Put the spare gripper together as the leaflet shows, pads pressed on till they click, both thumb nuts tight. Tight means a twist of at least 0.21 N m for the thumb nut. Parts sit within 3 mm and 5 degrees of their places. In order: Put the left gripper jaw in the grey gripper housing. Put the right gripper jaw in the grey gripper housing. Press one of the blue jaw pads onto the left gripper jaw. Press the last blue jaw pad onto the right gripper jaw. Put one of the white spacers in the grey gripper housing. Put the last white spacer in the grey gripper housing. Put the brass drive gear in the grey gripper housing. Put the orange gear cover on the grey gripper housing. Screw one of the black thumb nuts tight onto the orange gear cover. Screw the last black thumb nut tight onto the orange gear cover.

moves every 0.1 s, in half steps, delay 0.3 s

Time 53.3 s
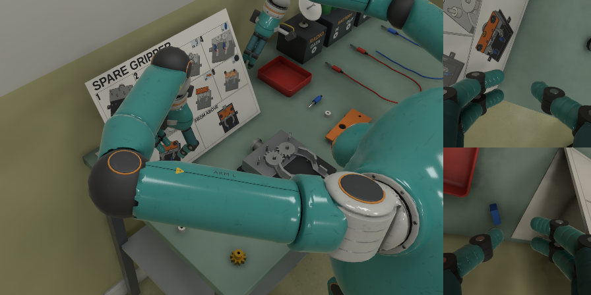C548 R525706514466593487472476407028t500477646i512522647m488522647e618659506 L480697421496600502589504456027t500523645i512479647m488479647e473630347

hold
hold
hold
hold
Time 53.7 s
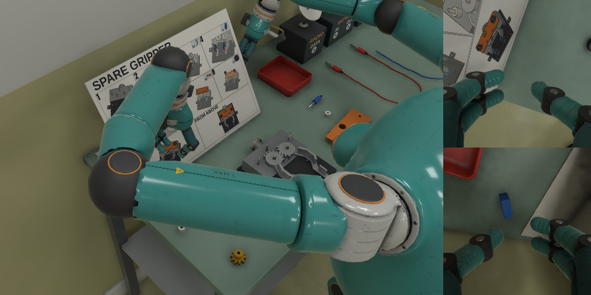C548 R520711519465593487474477406028t500477646i512522647m488522647e612661504 L480697421496600502589504456027t500523645i512479647m488479647e473630347

hold
R501500501
hold
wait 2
R501516499500496500500
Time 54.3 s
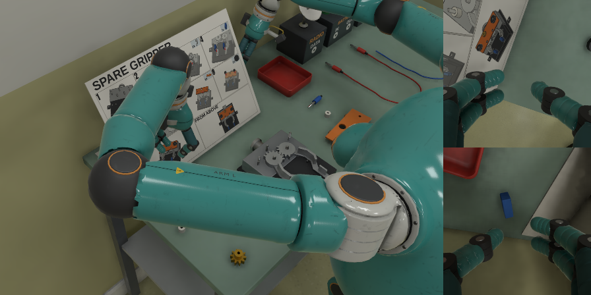C548 R521711519465593487473477406028t500477646i512522647m488522647e612661504 L480697421496600502589504456027t500523645i512479647m488479647e473630347

R501534499500492500500
R501548499500490500500
R501550501500490500500
R501542501
R500530500500498500500
